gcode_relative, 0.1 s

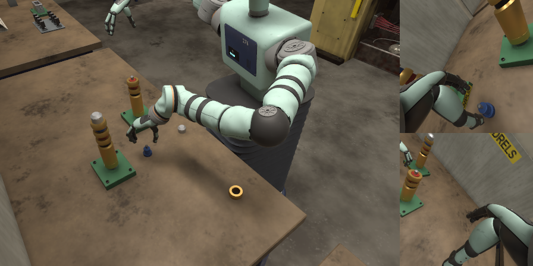R 424 -320 269, 0 0 -100, 98 20 0, 81, tips 13 -10 103, 18 89 104, 3 89 105. L 520 78 69, 4 -3 -100, -86 51 -5, 51, tips 12 -7 104, 20 -71 106, 6 -71 105. Base. Camera 692 733 705, -37 -63 -68, -87 50 0

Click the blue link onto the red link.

T2 G91 G1 X0.0 Y-0.2 Z-7.6 A0.0 B0.0 C0.0 S51.2
